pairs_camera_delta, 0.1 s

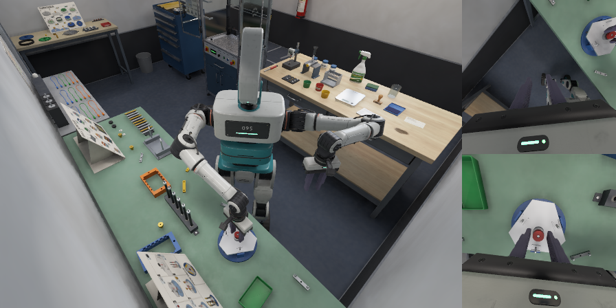R 28 359 1067, 0 70 71, -65 -54 54, 43. L 345 140 1019, 0 71 71, -99 7 -8, 38. Base. Camera 1935, 0 -70 -71

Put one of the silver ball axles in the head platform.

R: position x=-1 y=-15 z=-14 | L: position x=+0 y=+0 z=+0
